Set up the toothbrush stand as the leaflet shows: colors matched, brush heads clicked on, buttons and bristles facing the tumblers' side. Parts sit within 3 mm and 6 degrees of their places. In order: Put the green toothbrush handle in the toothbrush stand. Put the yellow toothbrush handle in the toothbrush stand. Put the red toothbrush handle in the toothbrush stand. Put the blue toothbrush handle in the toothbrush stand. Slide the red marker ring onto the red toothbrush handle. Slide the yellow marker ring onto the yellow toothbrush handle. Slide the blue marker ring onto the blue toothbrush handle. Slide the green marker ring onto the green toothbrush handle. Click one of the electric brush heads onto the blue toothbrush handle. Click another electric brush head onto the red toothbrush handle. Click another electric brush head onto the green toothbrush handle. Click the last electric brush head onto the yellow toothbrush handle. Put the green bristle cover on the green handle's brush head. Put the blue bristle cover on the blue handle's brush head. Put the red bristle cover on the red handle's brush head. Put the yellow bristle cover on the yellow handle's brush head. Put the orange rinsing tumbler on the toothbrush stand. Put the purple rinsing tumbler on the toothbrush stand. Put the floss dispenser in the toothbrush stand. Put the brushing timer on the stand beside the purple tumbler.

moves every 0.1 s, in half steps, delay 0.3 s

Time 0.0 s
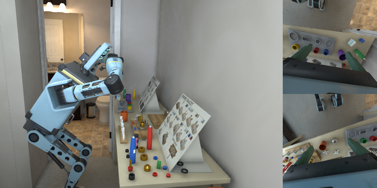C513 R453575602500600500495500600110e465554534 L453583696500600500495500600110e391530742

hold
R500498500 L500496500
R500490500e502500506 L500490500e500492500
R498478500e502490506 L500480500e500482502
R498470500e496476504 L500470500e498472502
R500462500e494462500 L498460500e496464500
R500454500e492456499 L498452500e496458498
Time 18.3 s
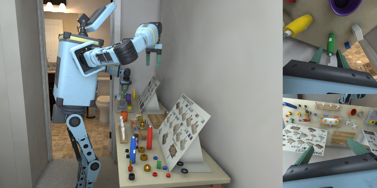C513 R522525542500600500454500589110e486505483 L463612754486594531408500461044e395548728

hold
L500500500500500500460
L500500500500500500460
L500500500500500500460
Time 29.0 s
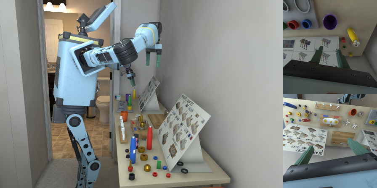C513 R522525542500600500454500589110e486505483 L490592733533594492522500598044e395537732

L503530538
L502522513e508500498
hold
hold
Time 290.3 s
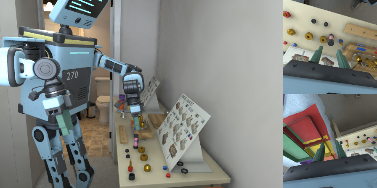C513 R446572400526597501496500600033e355517386 L503604485517598503484499599046e491542560

L500500500
hold
hold
L501514502
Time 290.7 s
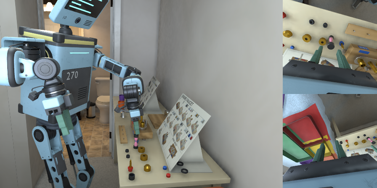C513 R446572400526597501496500600033e355517386 L503607485517598503484500599046e491543560

L501526504
L501532504500498500500
L500528500
L500526500
L500520500
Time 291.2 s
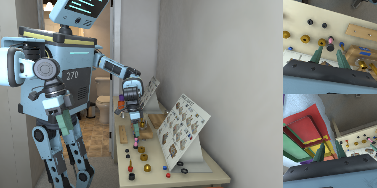C513 R446572400526597501496500600033e355517386 L503611486517598503484500599046e490546560

L500512500
hold
hold
L501500502500500500460
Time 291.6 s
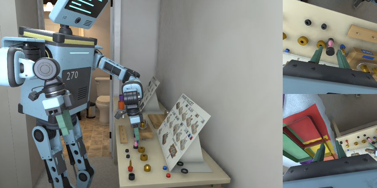C513 R446572400526597501496500600033e355517386 L503616486517598503484500599046e489548560

L501500502500500500460
L500500500500500500460
L500500500500500500471
hold
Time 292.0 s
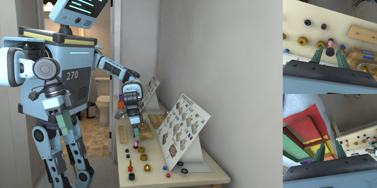C513 R446572400526597501496500600033e355517386 L503616486517598503484500599037e489548560

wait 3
L500474500
L500444500
L499414498
L499400498
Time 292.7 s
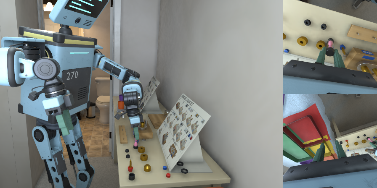C513 R446572400526597501496500600033e355517386 L503616486517598503484500599025e489548560

L499390498e519444500
L500388500e516438499
L500386500
L501384502
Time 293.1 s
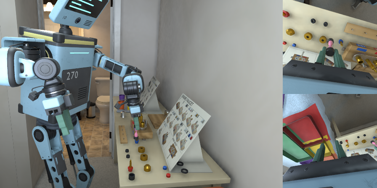C513 R446572400526597501496500600033e355517386 L503597486517598503484500599025e493538561

L500388508e509438503
L502392520e514418517
L502410547e517410547
L501432577e517434574
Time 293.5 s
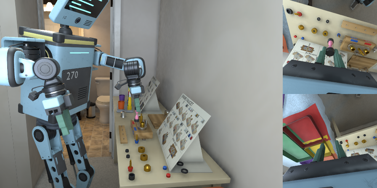C513 R446572400526597501496500600033e355517386 L503575486517598503484500599025e495528561

L502460600e514456598
L501486611e510470610
L503498615e503486615
L503500615e496500614
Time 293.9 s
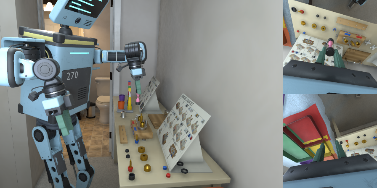C513 R446572400526597501496500600033e355517386 L503554498518598503484500599025e499510576

L503502615e487506613
L503504615e479510614
L503502616e471508614
L503504616e462508613
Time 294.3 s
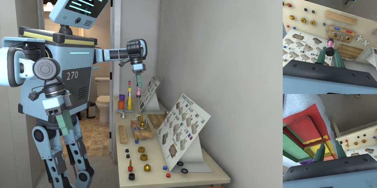C513 R446572400526597501496500600033e355517386 L504553522518598503484500599025e499509601

L503504615e453510609
L504498612e443508604
L501500611e435508600
L499500611
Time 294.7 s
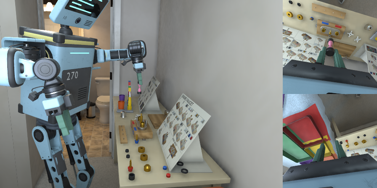C513 R446572400526597501496500600033e355517386 L505554547517598503484500599025e491510625

L498500614
L494500615
L489500612
L484500610
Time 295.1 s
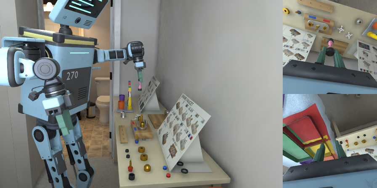C513 R446572400526597501496500600033e355517386 L505553568517598503484500599025e480512641

L480500609
L475500608
L471502608
L467502607
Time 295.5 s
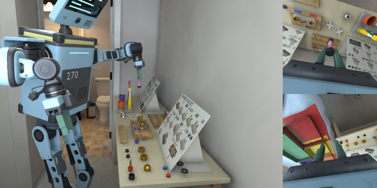C513 R446572400526597501496500600033e355517386 L503553593517598503484500599025e459514659

L462502606
L460500605e391512513
L455498602
L452498601
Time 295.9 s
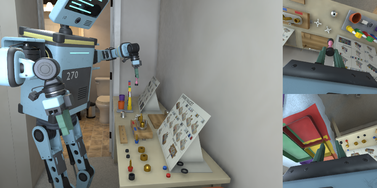C513 R446572400526597501496500600033e355517386 L497554616517598503484500599025e435515668

L448498600
L443500598e408514487
L443500598e415516483
L443502598e424512480
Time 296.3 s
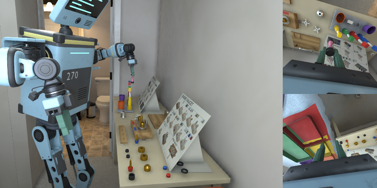C513 R446572400526597501496500600033e355517386 L487554641517598503484500599025e406517669

L442506596e435510479
L445514593e443512480
L454544580e454516481
L465574561e463520482
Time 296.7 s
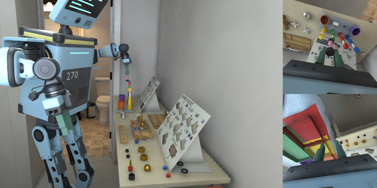C513 R446572400526597501496500600033e355517386 L474554662517598503484500599025e389520665

L480596536e474526485
L490606516e484530488
L497610503e493530492
L498610501e498530494
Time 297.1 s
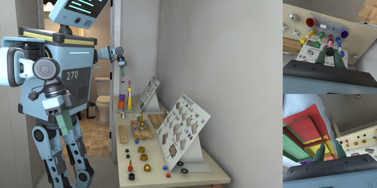C513 R446572400526597501496500600033e355517386 L465565678517598503484500599025e381525662

L500612500
L500608500e510502505
L500586500e516482512
L498560501e516478512
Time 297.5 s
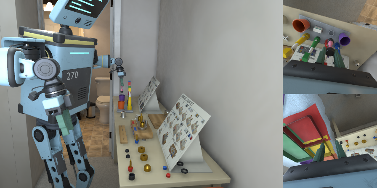C513 R446572400526597501496500600033e355517386 L465589679517599503484500599025e380531661

L499532498e511486507
hold
L500500500500502500500
hold
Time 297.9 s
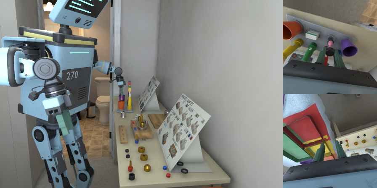C513 R446572400526597501496500600033e355517386 L465605679517598503484500599025e383528662

hold
hold
hold
L500502500
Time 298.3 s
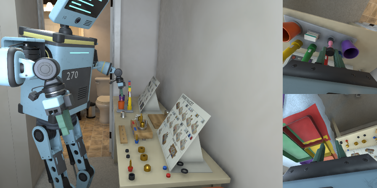C513 R446572400526597501496500600033e355517386 L464607679517598503485500599025e384528663

L503504501
L503506501
L501508502
L500508500
L500506500
L500504500
